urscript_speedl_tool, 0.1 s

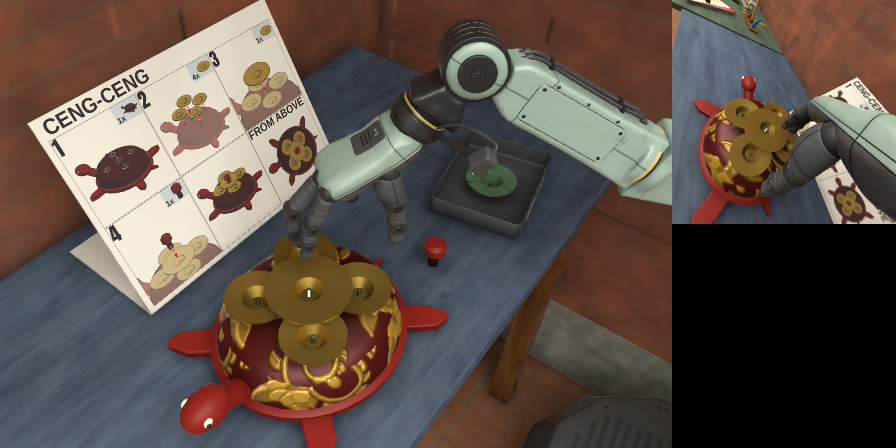R 22 590 560, -2 100 0, -98 -2 -17, 99, tips 20 0 150, 31 116 151, 8 120 150, -14 48 79. Camera 741, 0 71 70, 100 0 0

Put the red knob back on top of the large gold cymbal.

speedl(in_tool([-0.080, -0.184, 0.020, -0.01, 0.00, -0.06]), a=5)
rq_move(52)
set_thumb([0.000, 0.034, 0.004])
set_index([-0.001, -0.036, 0.005])
set_middle([0.000, -0.034, 0.005])
set_ring([0.000, 0.000, 0.000])
